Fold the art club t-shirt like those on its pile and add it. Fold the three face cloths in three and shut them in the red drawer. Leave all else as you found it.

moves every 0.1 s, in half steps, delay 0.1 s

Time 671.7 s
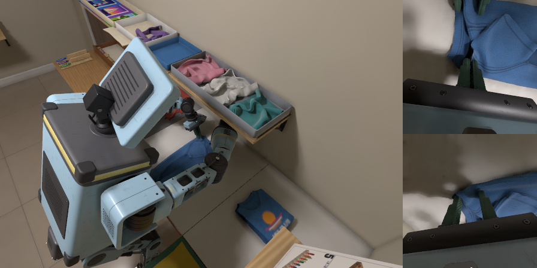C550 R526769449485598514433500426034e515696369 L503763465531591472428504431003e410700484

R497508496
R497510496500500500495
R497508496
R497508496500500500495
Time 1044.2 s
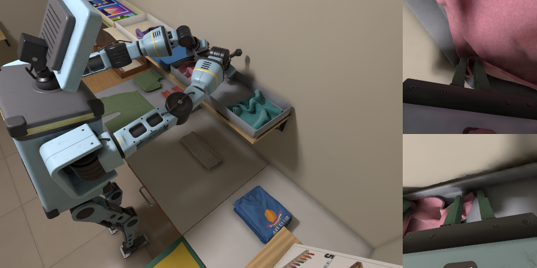C550 R537671491532578553567521429030e481644397 L513668522556574537417552521016e410641481

L502498501500500500493
hold
hold
hold
L500500500500500500495
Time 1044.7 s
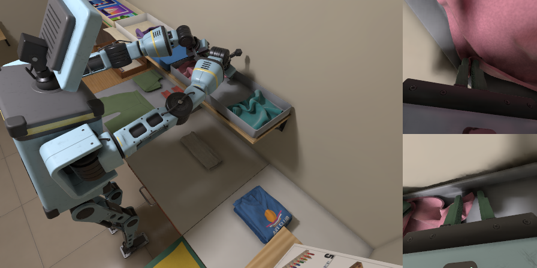C550 R537671491532578553567521429030e481644397 L513668522556574537417552521008e410641480

hold
hold
hold
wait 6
L503500502
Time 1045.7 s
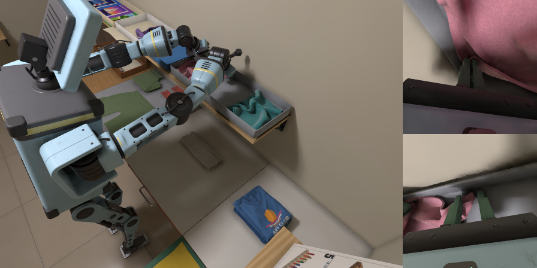C550 R537671491532578553567521429030e481644397 L513668522556574537417552521003e410641481

hold
hold
hold
R500506500499500502495 L502502501
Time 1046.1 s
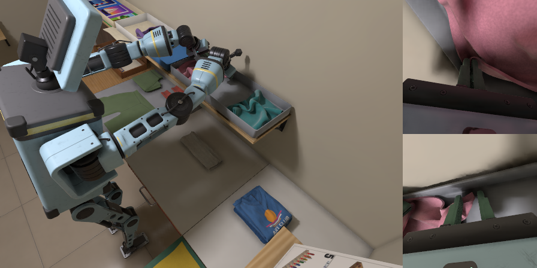C550 R537671491532578553567521429030e481644397 L514667522556574537417552521003e410641480

R499506502
R497504505499500502495
R497504505 L500500500
R497504505502500501495
